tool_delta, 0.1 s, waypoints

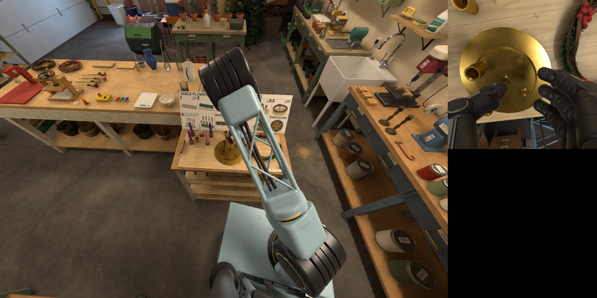R 90 852 631, 0 100 0, 97 0 -25, 49, tips 0 -36 175, 30 32 177, 0 37 178, -30 31 177. Camera 964, 0 83 56, 100 0 0

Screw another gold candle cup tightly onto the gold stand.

R488574503500500445497t500499500i500501500m500497500r500501500
